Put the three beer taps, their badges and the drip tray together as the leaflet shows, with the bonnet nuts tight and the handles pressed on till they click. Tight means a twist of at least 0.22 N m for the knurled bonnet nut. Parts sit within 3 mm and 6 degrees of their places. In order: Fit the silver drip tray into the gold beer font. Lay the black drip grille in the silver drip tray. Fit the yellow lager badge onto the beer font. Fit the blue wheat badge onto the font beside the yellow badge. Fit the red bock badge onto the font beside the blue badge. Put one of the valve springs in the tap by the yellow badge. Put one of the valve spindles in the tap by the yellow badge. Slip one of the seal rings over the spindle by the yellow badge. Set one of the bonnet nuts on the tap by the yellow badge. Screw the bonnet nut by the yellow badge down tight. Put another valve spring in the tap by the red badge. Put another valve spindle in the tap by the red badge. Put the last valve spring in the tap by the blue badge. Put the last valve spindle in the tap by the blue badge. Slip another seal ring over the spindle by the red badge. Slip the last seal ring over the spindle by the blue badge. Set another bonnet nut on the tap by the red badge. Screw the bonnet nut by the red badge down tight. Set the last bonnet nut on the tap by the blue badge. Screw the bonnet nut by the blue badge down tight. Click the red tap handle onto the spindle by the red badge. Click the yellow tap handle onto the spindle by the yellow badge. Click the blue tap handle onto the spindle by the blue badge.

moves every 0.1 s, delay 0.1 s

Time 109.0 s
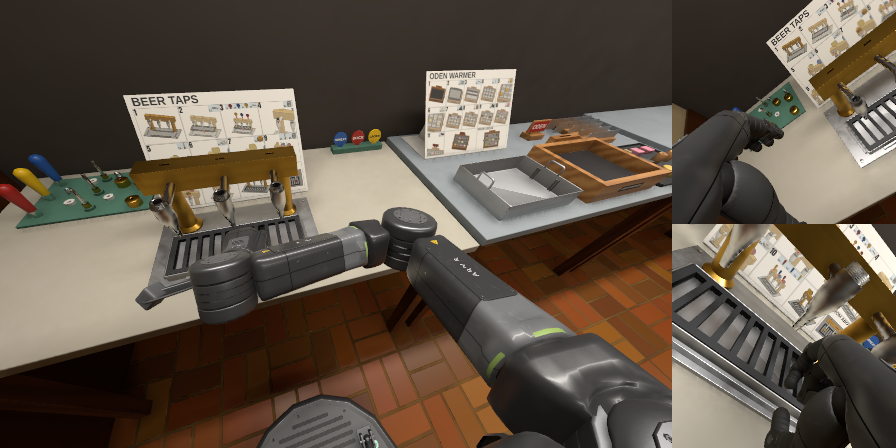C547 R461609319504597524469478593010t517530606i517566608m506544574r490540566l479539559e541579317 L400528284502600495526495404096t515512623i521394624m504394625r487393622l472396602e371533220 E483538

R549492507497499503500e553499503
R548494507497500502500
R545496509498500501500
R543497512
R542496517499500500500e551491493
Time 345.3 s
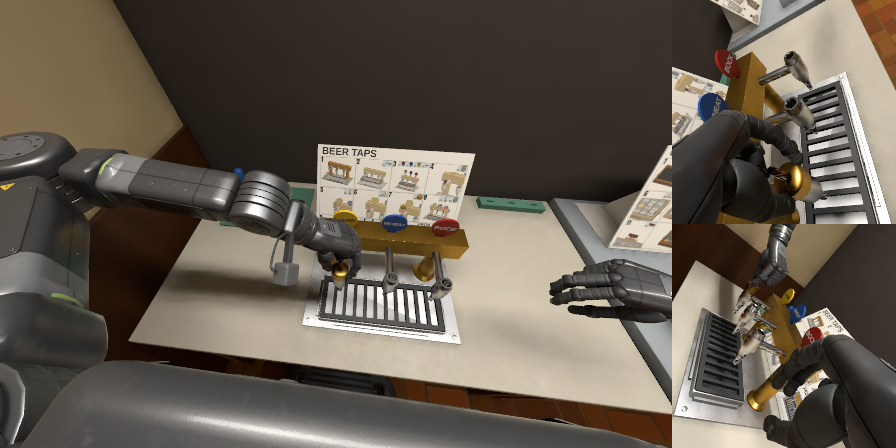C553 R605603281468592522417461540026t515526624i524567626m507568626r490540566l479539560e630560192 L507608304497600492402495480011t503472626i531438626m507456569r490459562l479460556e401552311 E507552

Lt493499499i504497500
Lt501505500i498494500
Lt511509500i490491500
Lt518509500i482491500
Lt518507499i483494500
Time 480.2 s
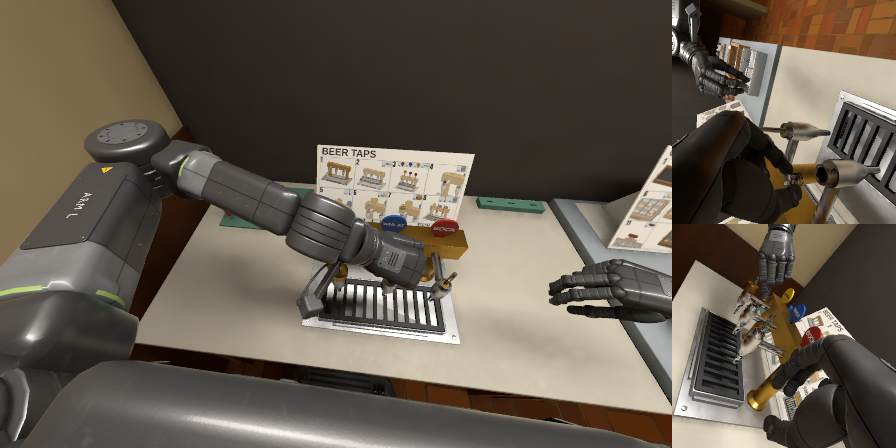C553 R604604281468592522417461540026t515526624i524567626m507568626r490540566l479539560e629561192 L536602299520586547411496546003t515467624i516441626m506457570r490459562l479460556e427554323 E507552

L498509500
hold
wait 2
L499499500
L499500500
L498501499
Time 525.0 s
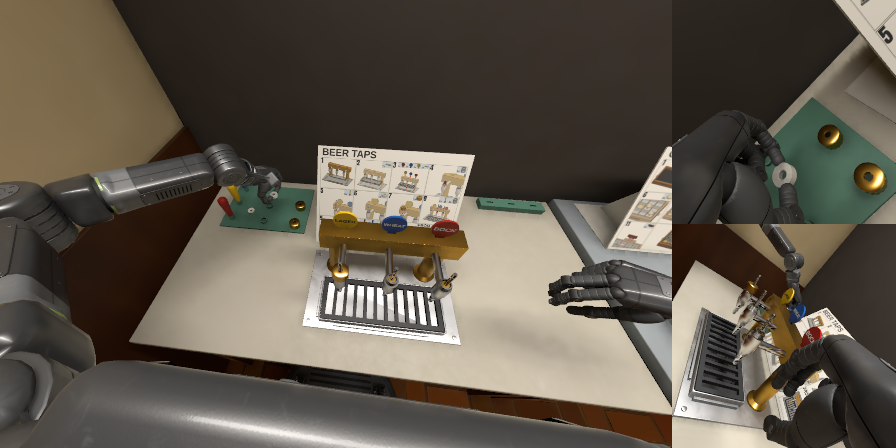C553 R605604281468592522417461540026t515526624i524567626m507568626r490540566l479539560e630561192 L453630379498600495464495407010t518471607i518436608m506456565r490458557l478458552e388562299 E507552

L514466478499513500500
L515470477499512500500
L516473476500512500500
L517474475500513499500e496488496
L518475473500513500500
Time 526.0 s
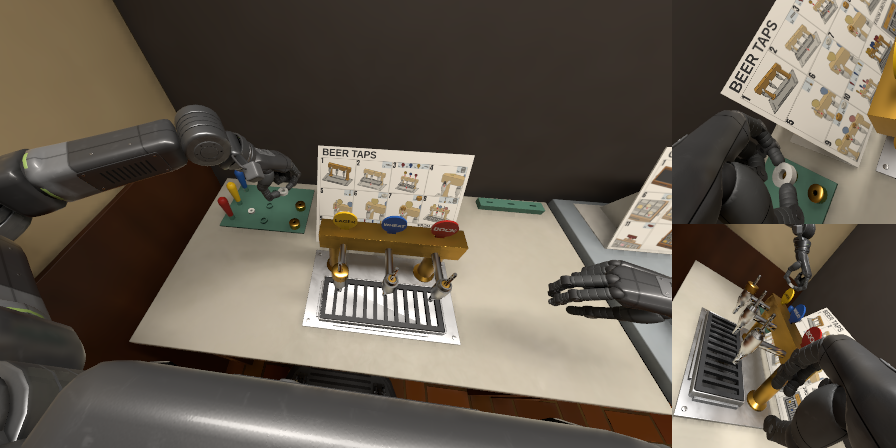C553 R605604281468592522417461540026t515526624i524567626m507568626r490540566l479539560e630561192 L472600352496600497427495432010t518470606i518437608m506456565r490458557l478458552e384552295 E507552

L521485467500512499500
L522486466499512499500
L523487465499512500500e507491508
L523490465499512500500
L524493468500511500500
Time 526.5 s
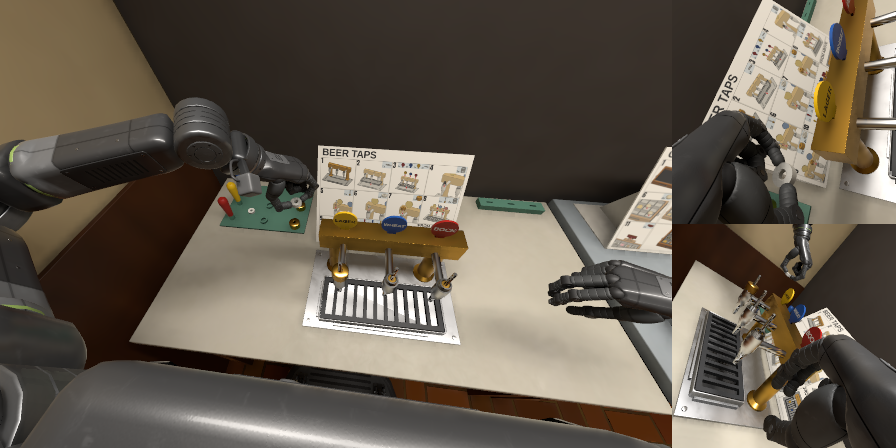C553 R605604281468592522417461540026t515526624i524567626m507568626r490540566l479539560e630561192 L484593335496600498414495449010t518470606i518437608m506456565r490458557l478458552e386549298 E507552

L527495473499510500500
L530497476499508500500
L532499479499507500500
L534499481500506499500
L536499483500506499500e534493524
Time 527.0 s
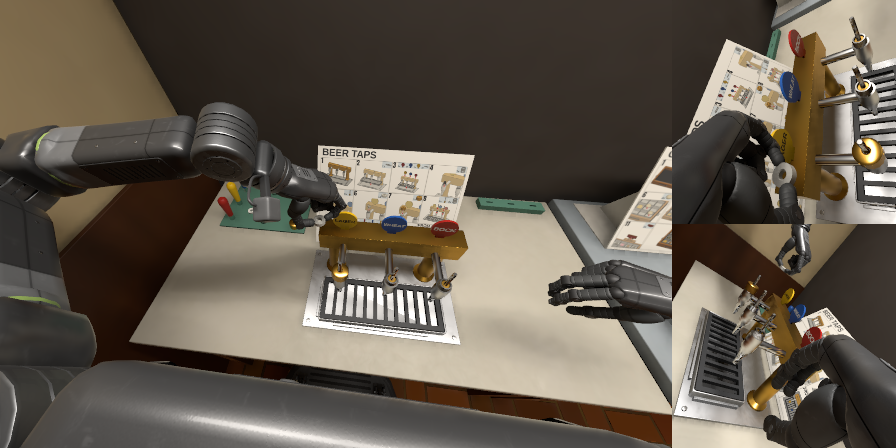C553 R605604281468592522417461540026t515526624i524567626m507568626r490540566l479539560e630561192 L498591321495600498407494463010t518470606i518437608m506456565r490458557l478458552e395547306 E507552

L538499484500505499500
L538499485500505500500
L538499486
L538500488
L538501489501500500500
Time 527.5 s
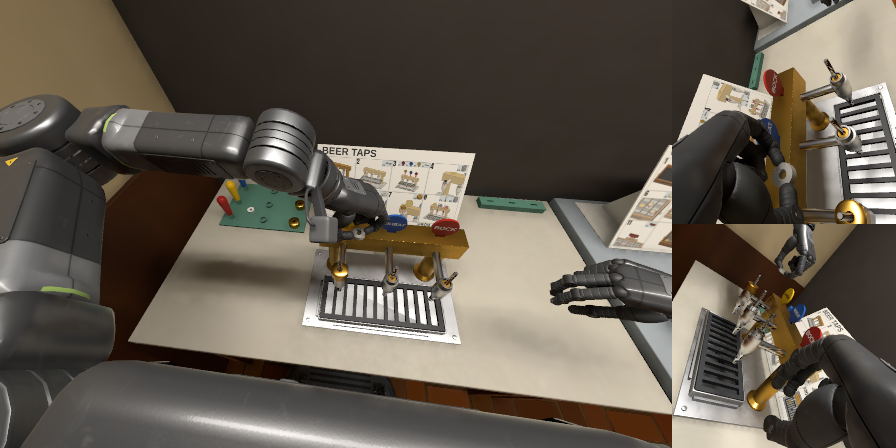C553 R605603281468592522417461540026t515526624i524567626m507568626r490540566l479539560e630561192 L517590312495600498404494471009t518470606i518437608m506456565r490458557l478458552e413543317 E507552

L539502489
L540503488
L539503488501500499500
L539503489e545497505
L540503489
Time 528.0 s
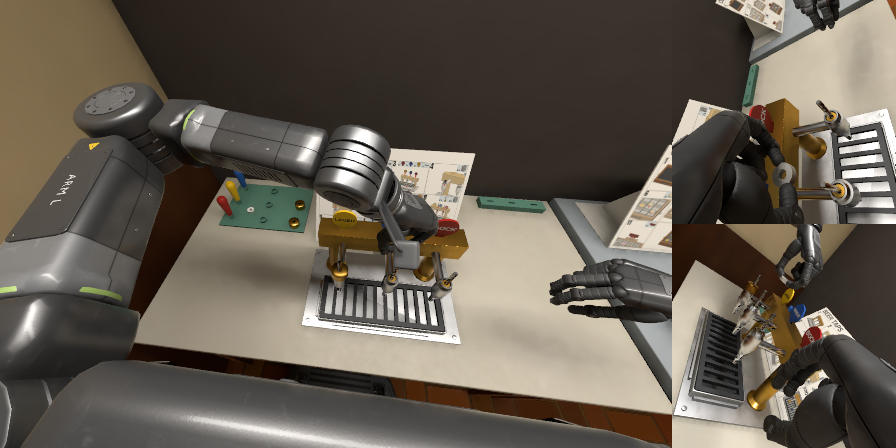C553 R604603281468592522417461540026t515526624i524567626m507568626r490540566l479539560e629561192 L537591306494600499404494471009t518470606i518437608m506456565r490458557l478458552e436543324 E507552

L540505488
L539508486
L532511488
L524513491
L514513495
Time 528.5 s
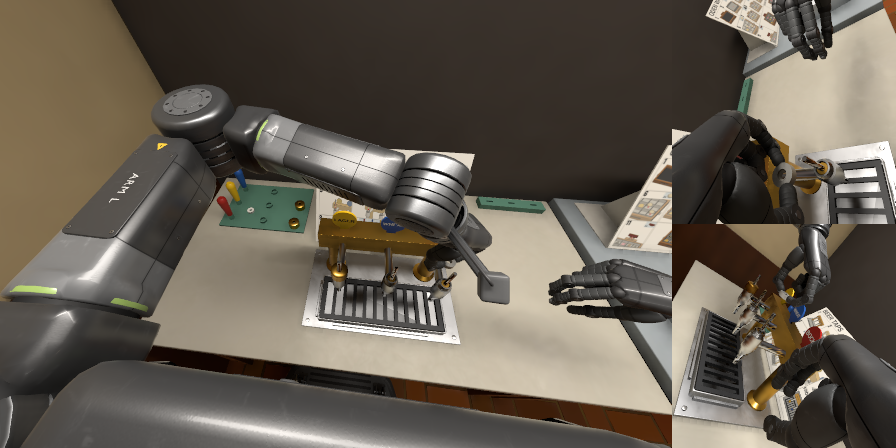C553 R604604281468592522417461540026t515526624i524567626m507568626r490540566l479539560e629561192 L556595300494600500404495471009t518470606i518437608m506456565r490458557l478458552e458544324 E507552

L507512497
L502507499
hold
hold
hold
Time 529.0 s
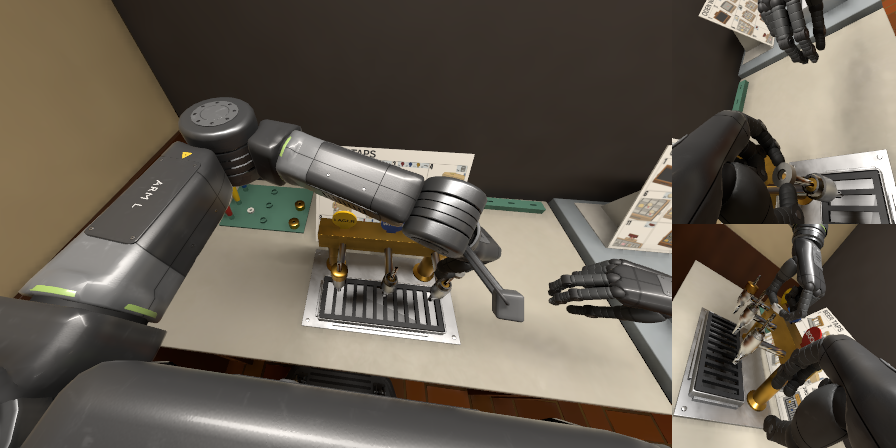C553 R604604281468592522417461540026t515526624i524567626m507568626r490540566l479539560e629561192 L561600298495600500404495471009t518470606i518437608m506456565r490458557l478458552e463547323 E507552

L500500501
L500501502
L500502503
L500503503
L500503502
L499502501
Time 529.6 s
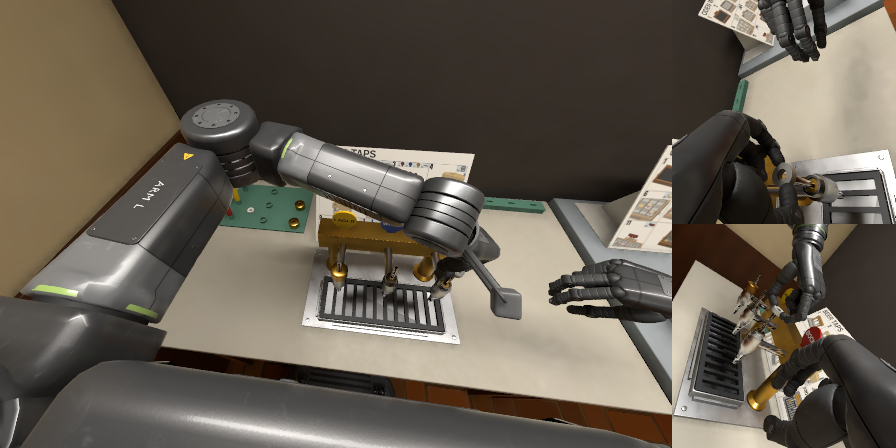C553 R604604281468592522417461540026t515526624i524567626m507568626r490540566l479539560e629561192 L561601299495600500404495471009t518470606i518437608m506456565r490458557l478458552e463548323 E507552

L499502500
L499502500
L499503500
L498503501
L498503501
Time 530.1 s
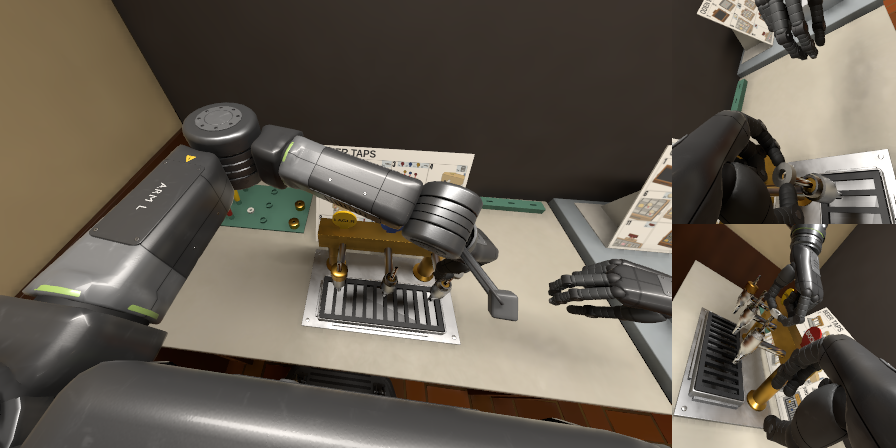C553 R604604281468592522417461540026t515526624i524567626m507568626r490540566l479539560e629561192 L561603299495600500404495471009t518470606i518437608m506456565r490458557l478458552e463549323 E507552

L498503501
L499503501
L499503501e503497499
L499503501
L500503500
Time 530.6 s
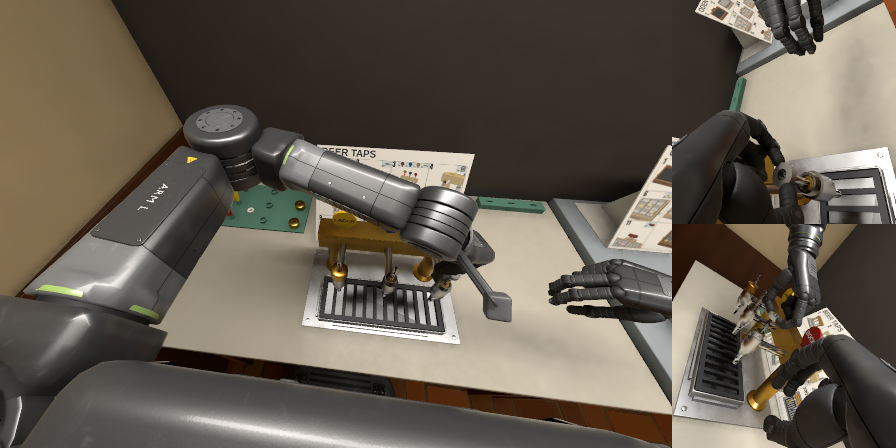C553 R604604281468592522417461540026t515526624i524567626m507568626r490540566l479539560e629561192 L561605299495600500404495471009t518470606i518437608m506456565r490458557l478458552e463549323 E507552

L500503500
L499503500
L499503500i500505498r500499500
L499503500
L499503501
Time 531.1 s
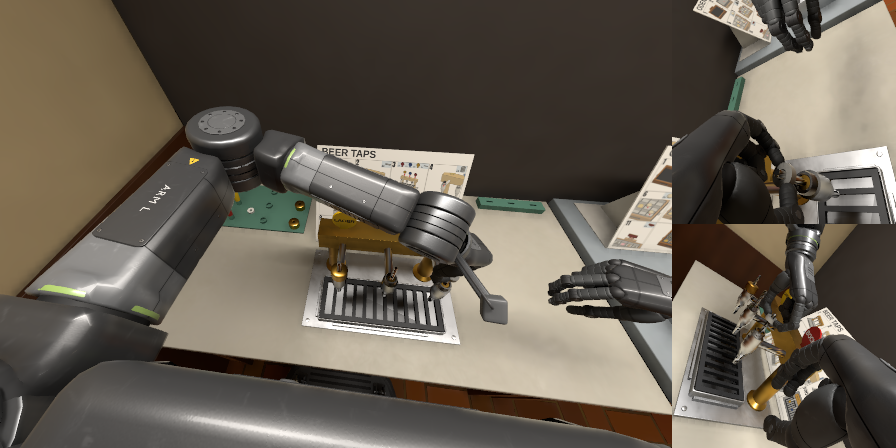C553 R604604281468592522417461540026t515526624i524567626m507568626r490540566l479539560e629561192 L561606299495600500404495471009t518470607i518437608m506456565r490458557l478458552e463550323 E507552

L499503501
L499503501
L498502500
L498501500
hold
